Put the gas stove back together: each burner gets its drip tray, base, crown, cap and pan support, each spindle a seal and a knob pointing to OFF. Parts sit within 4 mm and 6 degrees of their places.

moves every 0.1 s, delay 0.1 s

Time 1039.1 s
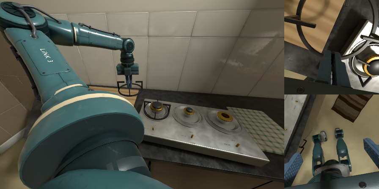C534 R596512249500600500550500413110e586491184 L483575370501600500600499502004e427505322 E560534

L541497485500505500500e517500517
L542498486500504499500e520501518
L543499485500504499500e523500518
L539498485501504499500e523498516
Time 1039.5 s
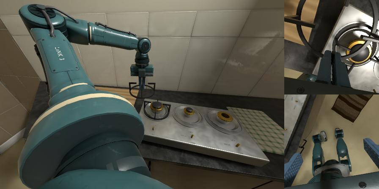C534 R596512249500600500550500413110e586491184 L501574364501600500600499495004e435505330 E560534

L524499490e515498509
L508499497500501499500e505500502
hold
hold
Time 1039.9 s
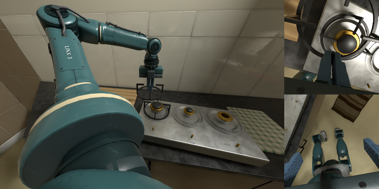C534 R596512249500600500550500413110e586491184 L510574360502600499600498492004e442504334 E560534

hold
hold
L517499494501502500500
L535500487501504500500
L542500483500504500500
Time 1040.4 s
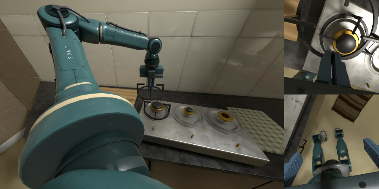C534 R596512249500600500550500413110e586491184 L513574359502600500600498491004e444504335 E560534

L541500483500504500500e537487505
L537500483500504499500e536486502
L536501483501504499500e533490501
L534503483501503499500e530499505
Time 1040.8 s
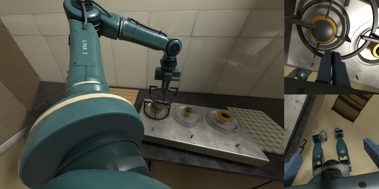C534 R596512249500600500550500413110e586491184 L530574352501600499599499484004e460499338 E560534

L533504484500503499500e528507509
L533503485500503499500e528510511
L533502485500503500500e529511509
L534502484500503499500e530511508
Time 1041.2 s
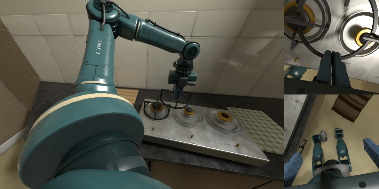C534 R596512249500600500550500413110e586491184 L545576345501600499598499480004e473500341 E560534

L533503483501503499500e529512506
L529505485e528510504
L525508487500502500500e525510503
L517512492e517512505
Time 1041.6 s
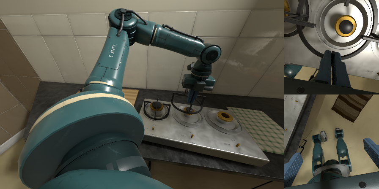C534 R596512249500600500550500413110e586491184 L559578338501600500597499476004e486505344 E560534

L508518497e509512505
L502522500
L499522500
L499519501
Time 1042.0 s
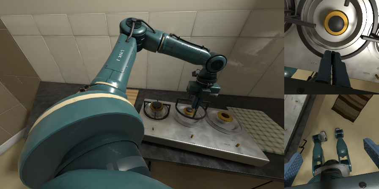C534 R596512249500600500550500413110e586491184 L563586336501600499597498475004e492510346 E560534

L499516502
L499511501
L499509500
L499506500
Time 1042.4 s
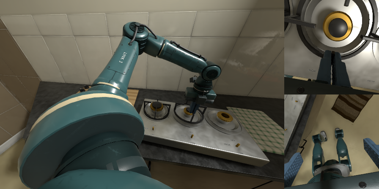C534 R596512249500600500550500413110e586491184 L563593336501600499597498474004e494512347 E560534

L500504500
L500502500
L500501500
hold
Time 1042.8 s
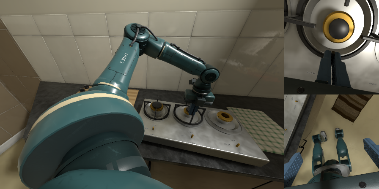C534 R596512249500600500550500413110e586491184 L563595336501600499597498475004e494513347 E560534

hold
hold
L501500500
L501501500
L501502500
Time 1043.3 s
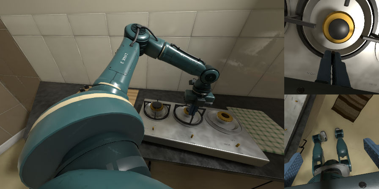C534 R596512249500600500550500413110e586491184 L563596336501600499597498475004e494513347 E560534

L500502500
L500501500
L500501500
L500501500
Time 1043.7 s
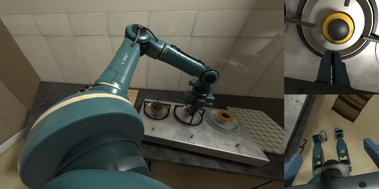C534 R596512249500600500550500413110e586491184 L563597336501600499597498475004e495514347 E560534

L500501500
L500501500
L500502500
hold
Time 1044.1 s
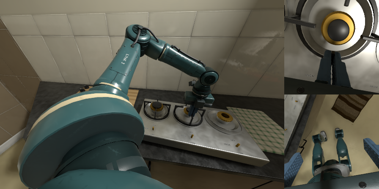C534 R596512249500600500550500413110e586491184 L563598336501600499597498475004e495514347 E560534

hold
L499501500
hold
L500499500500500500500
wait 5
L500500500500500500540
L500500500499500500540
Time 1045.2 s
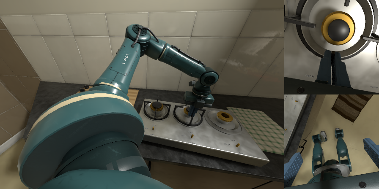C534 R596512249500600500550500413110e586491184 L563598336501600500597499475004e495514347 E560534

L500500500499500500540
L500501500500500500540
L500501500500500500539
hold
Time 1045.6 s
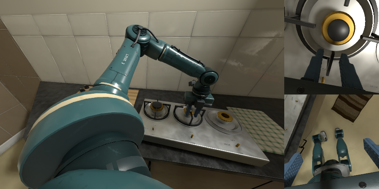C534 R596512249500600500550500413110e586491184 L563598336502600499597498475034e495514347 E560534

hold
hold
L500499500
L499496500
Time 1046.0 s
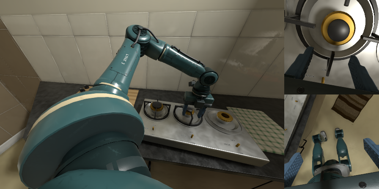C534 R596512249500600500550500413110e586491184 L563598336501600499597498475064e495514347 E560534

L499491499
L497485501
L493480504
L483480510500498500500
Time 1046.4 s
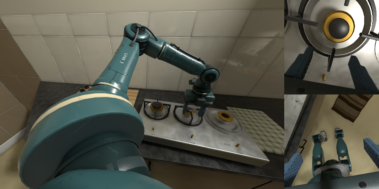C534 R596512249500600500550500413110e586491184 L563594337501600499597498475064e494513347 E560534

L470485516500496500500
L460490522500495500500
L455492526500494500500
L453494526500494500500
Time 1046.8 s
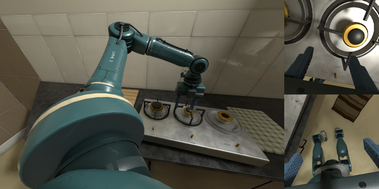C534 R596512249500600500550500413110e586491184 L551587343502600499598498479064e479513349 E560534

L453494525501494501500
L453493524501494501500e451533502
L453492523500493501500
L453496521500493501500
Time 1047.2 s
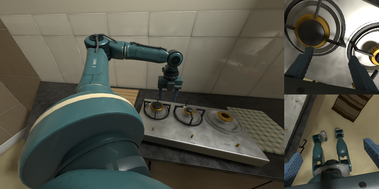C534 R596512249500600500550500413110e586491184 L530584354503600500599497488064e456523351 E560534

L452501519500494501500
L458503516500495501500
L467503512500495501500e490555492
L470502510501495502500e490531490
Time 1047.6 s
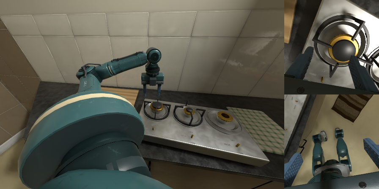C534 R596512249500600500550500413110e586491184 L511584362503600499600496497064e441553349 E560534

L470501510501496502500e484512489
L470500511500496501500e480501488
L469500511500496501500e479498487
L469499511500496501500e480498486
